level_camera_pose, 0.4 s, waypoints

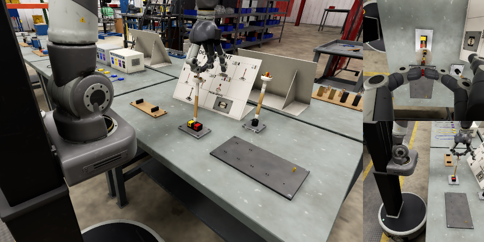R 82 233 788, 0 100 0, 70 0 71, 2, tips 0 -15 157, 30 100 174, 0 10 160, -30 100 174. Camera 504, 1 50 87, 100 -2 0
R520558447500600500570500571002t500500500i500500500m500500500r500500500

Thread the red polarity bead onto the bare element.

R520558448500600500570500571000t500503499m500495498
